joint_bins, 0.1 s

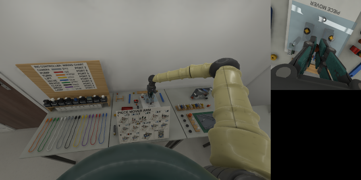R joints 99 36 49 91 -82 -55 -136, 788 -231 89, 0 0 -100, -9 100 0, 9. Torso joints 781. Base. Head -5 45. Camera 131 -8 851, 70 -6 -71, -9 -100 0

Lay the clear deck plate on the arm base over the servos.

128 128 128 128 128 128 128 0 128 128 128 128 128 128
